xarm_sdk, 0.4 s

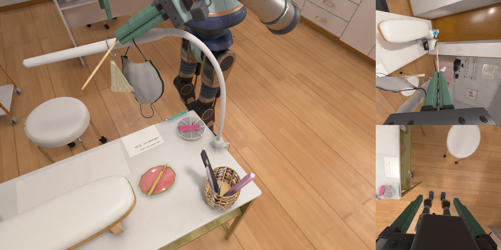R 459 17 366, 0 0 -100, 0 -100 0, 80. L 521 499 535, 86 -23 -45, 45 -4 89, 3. Camera 613 932 793, -29 -53 -79, -87 49 0
right.set_servo_cartesian([458.9, 16.5, 365.6, 180.0, 0.0, 0.0])
right.set_gripper_position(850)
left.set_servo_cartesian([521.2, 498.7, 535.4, 116.9, 3.7, 77.3])
left.set_gripper_position(28)

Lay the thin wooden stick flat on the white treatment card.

right.set_servo_cartesian([459.1, 16.6, 365.9, 180.0, 0.0, 0.0])
left.set_servo_cartesian([518.8, 401.7, 550.1, 115.8, -11.5, 68.3])
left.set_gripper_position(0)
